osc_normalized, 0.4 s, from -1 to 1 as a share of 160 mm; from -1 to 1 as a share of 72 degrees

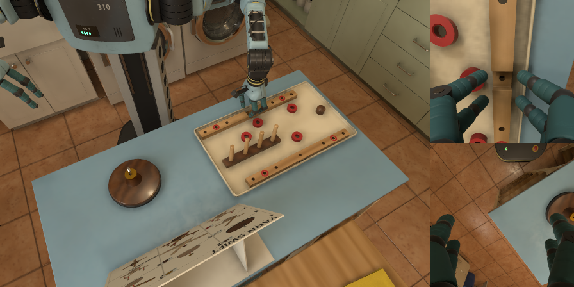R 411 -157 1106, 0 0 -100, 0 100 0, 112, tips 19 -66 131, 19 66 131, -19 66 131, -19 -66 131. L 185 494 850, 0 0 -100, -85 -53 0, 35, tips 19 25 131, 19 -26 131, -19 -26 131, -19 25 131. Base. Camera 903 401 1689, -55 -3 -83, -6 100 1

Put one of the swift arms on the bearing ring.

[0.000, 0.000, 0.000, 0.000, 0.000, 0.000, -1.00, 0.000, 0.000, 0.000, 0.000, 0.000, 0.000, 0.000, 0.000, 0.000, 0.000, 0.000, 0.000, -0.001, -0.002, -0.020, 0.000, 0.000, 0.000, 0.37, 0.000, 0.000, 0.000, 0.000, 0.000, 0.000, 0.000, 0.000, 0.000, 0.000, 0.000, 0.000, 0.000, 0.000, 0.000]
